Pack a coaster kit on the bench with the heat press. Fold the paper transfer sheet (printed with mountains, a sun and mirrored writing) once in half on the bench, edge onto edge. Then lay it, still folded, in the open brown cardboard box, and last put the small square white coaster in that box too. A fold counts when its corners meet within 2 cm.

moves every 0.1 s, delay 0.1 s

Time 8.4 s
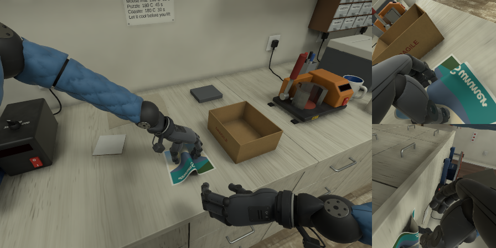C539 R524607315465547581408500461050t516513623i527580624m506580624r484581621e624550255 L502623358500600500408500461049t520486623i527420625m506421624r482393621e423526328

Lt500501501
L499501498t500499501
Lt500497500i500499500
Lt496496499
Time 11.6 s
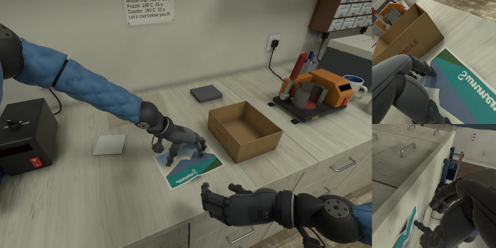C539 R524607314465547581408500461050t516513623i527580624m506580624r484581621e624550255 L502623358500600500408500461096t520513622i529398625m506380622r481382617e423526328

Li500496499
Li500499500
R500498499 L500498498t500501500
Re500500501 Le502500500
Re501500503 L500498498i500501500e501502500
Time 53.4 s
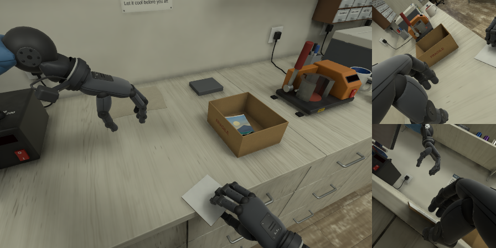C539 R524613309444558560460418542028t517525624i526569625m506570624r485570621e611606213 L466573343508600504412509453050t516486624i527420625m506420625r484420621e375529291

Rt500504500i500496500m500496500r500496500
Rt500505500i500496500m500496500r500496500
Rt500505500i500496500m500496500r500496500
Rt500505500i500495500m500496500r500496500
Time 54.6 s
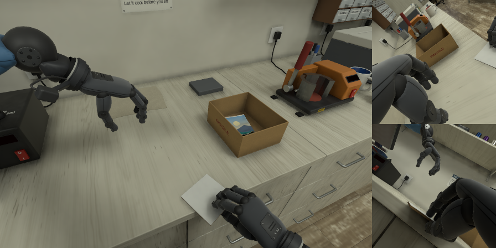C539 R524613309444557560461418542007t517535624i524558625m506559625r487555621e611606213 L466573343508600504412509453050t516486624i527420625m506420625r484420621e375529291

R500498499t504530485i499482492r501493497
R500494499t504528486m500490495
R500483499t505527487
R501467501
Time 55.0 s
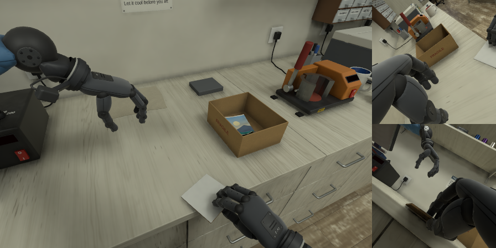C539 R524611309444557561461417541001t516541622i524558624m506559624r487557622e610606212 L466574343508600504412509453050t516486624i527420625m506420625r484420621e375529291

R503455506498501499500
R506454516497503499500t504524489i498481492r501493497
R509458524496505498500
R511460528496506497500
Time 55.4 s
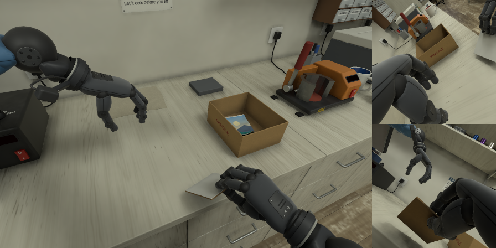C539 R525594313446559560461419544000t517543621i525559625m506557623r487554621e602612215 L466573343508600504412509453050t516486624i527420625m506420625r484420621e375529291

R511461529497506497500t503522490i498479491
R512463531497506497500
R513468535496506498500
R514475538496506498500
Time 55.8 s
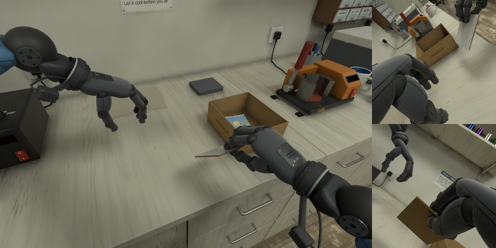C539 R530578326454565560461424552000t517544621i525559625m506557623r487554621e597609233 L466574343508600504412509453050t516486624i527420625m506420625r484420621e375529291

R516482541496506497500
R516488543496506497500
R516493544496506497500
R516495544497506497500
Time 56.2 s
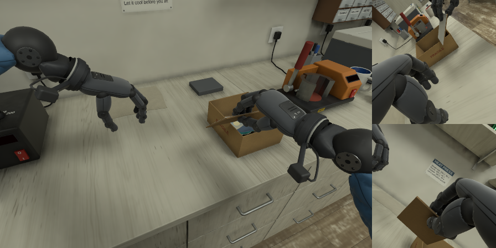C539 R537570345462571559463430561000t517544622i525559625m506557623r487554621e596600250 L466574343508600504412509453050t516486624i527420625m506420625r484420621e375529291

R517495545497506497500e504469527
R517495545497506497500e510461526
R518495543497506497500t503521490i498478490r501493497e504463525
R515496538497505498500
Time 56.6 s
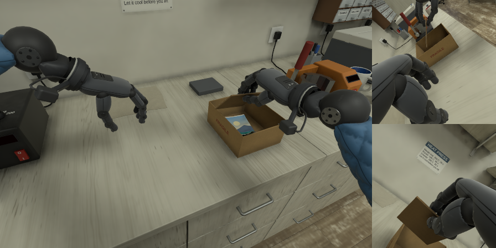C539 R544569366470576557466436568000t517544622i525559625m506557623r487554621e597586262 L466573343508600504412509453050t516486624i527420625m506420625r484420621e375529291

R512497532498504498500
R509497523499503498500
R507497514499502499500
hold
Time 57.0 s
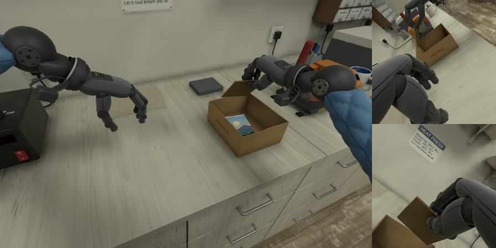C539 R550567380476580555468440573000t517543622i525559625m506557623r487553621e594575270 L466573343508600504412509453050t516486624i527420625m506420625r484420621e375529291

R501499500
R500499498501501500500
hold
Rt503520491m500493497r501493496
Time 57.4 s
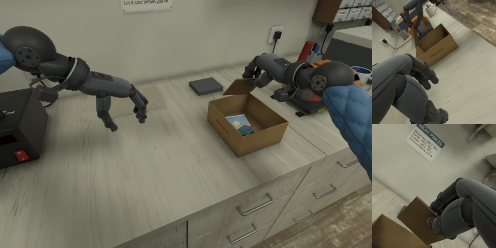C539 R550567382477580555469440574000t517543622i525559625m506557623r487553621e593574271 L466573343508600504412509453050t516486624i527420625m506420625r484420621e375529291

R501502499
R501510499
R500518499
R500526499
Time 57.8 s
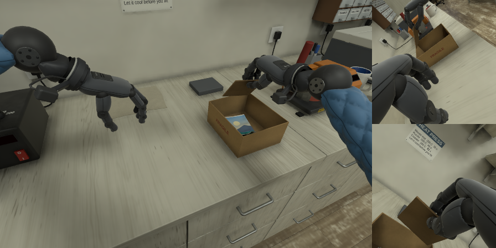C539 R551569382477580556469440574000t517543622i525559625m506556624r487553620e593575271 L466573343508600504412509453050t516486624i527420625m506420625r484420621e375529291

R500530498
R500531498
R500529499
R500527499
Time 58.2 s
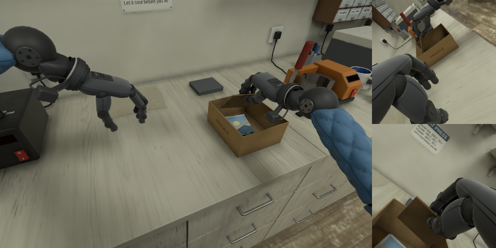C539 R550583382477580556469440574000t517543622i525559625m506556624r487553620e592581268 L466573343508600504412509453050t516486624i527420625m506420625r484420621e375529291

R500522498
R501515498
R501509498
R500503499
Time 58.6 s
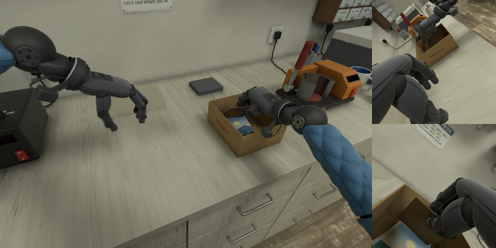C539 R550593382477580556469440574000t517543622i525559625m506556624r487553620e590585266 L466573343508600504412509453050t516486624i527420625m506420625r484420621e375529291

hold
Rt502519492i498478489
hold
hold
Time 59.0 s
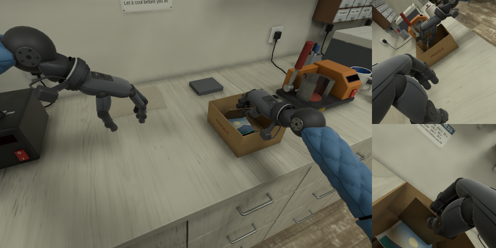C539 R550594383477580556469440574000t517543622i525558625m506556623r487553620e590586266 L466573343508600504412509453050t516486624i527420625m506420625r484420621e375529291

hold
hold
R500500498t501512495i499488495m500497498r500497498
R501501498t500501500i500499500m500499500r500499500
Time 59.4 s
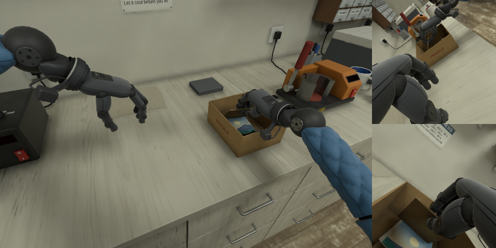C539 R550594383477580556469440574000t517542622i524558625m506556623r487553620e590586266 L466573343508600504412509453050t516486624i527420625m506420625r484420621e375529291

R501500497498500499500t500499500i500501500m500501500r500501500
R502499495495500498500t500498500i500501500m500502500r500502500
R503500492490500496500t500499500i500502500m500502500r500503500
R504503490485500494500t500498500i500502500m500503500r500503500
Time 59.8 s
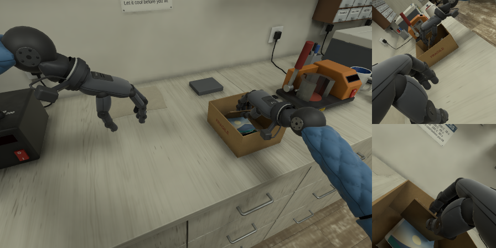C539 R551595382478582553468443576002t517540623i525560625m506557624r487554620e590585266 L466573343508600504412509453050t516486624i527420625m506420625r484420621e375529291

R504506490483500493500t500490500i501507499m500508500r499509500
R504508490484500493500t500481500i501512499m500514500r499512500
R503507491487499494500t500478501i502516500m500518501r499516501
R503502493490500496500t500485501i501511501m500512501
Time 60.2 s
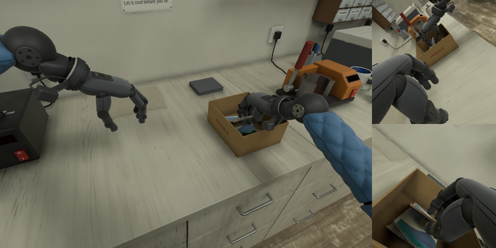C539 R553599377487594532464466587018t517531623i525566624m506565624r486562620e591579270 L466573343508600504412509453050t516486624i527420625m506420625r484420621e375529291

R502488495494500498500i501506500r499511500
R501472497
R500458498
R501449497500500499500r500501500
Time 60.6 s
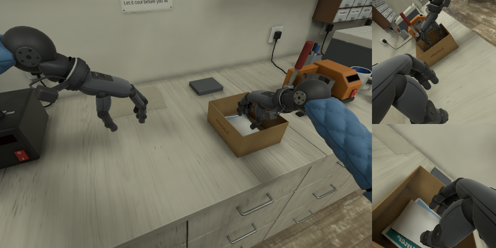C539 R553595375491597522462476589044t517516624i526577625m506577625r485577621e591573272 L466573343508600504412509453050t516486624i527420625m506420625r484420621e375529291

R503446491496500498500
R506449484492500497500
R508457479489500496500e503463507
R509466477488500495500
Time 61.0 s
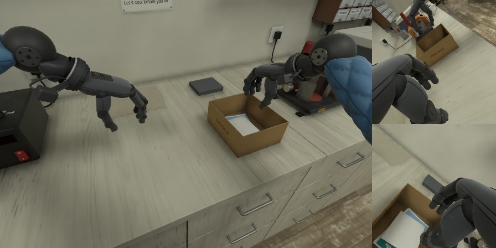C539 R555573372494598516462483591045t517516624i526578624m506577625r485578621e592561276 L466573343508600504412509453050t516486624i527420625m506420625r484420621e375529291

R509475481490499495500
R506483486493499497500
R503490492496500499500
hold
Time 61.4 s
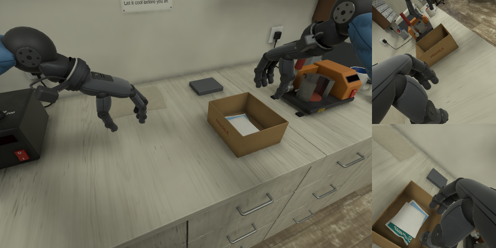C539 R558562364500600501460499592045t517516624i526578624m506577625r485578621e593550278 L466574343508600504412509453050t516486624i527420625m506420625r484420621e375529291

hold
hold
hold
hold
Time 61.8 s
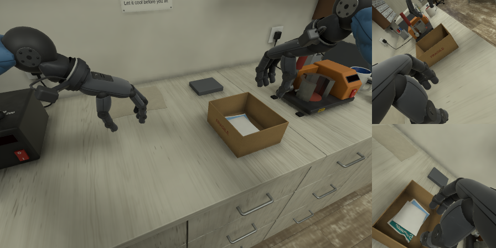C539 R558561363500600500461500592045t517516624i526578624m506577625r485578621e593549278 L466574343508600504412509453050t516486624i527420625m506420625r484420621e375529291

hold
hold
hold
hold
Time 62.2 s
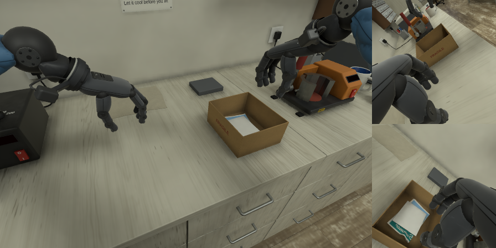C539 R558561363500600500461500592045t517516624i526578624m506577625r485578621e593549278 L466574343508600504412509453050t516486624i527420625m506420625r484420621e375529291

done
